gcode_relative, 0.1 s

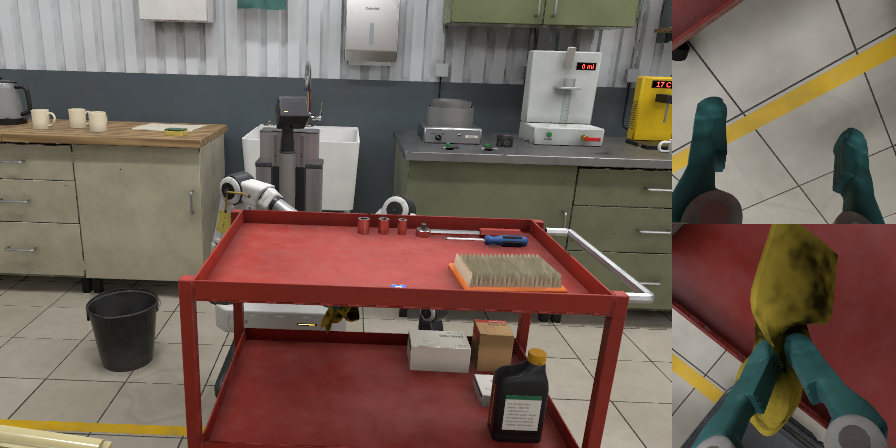R 350 185 609, 51 29 -81, 76 -60 26, 3. L 222 450 347, 7 -7 -99, -71 -71 0, 72. Camera 1720 195 1252, -96 -2 -29, -3 100 3

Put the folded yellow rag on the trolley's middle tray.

T1 G91 G1 X12.9 Y-7.8 Z-5.3 A1.3 B0.9 C-3.5 S0.0
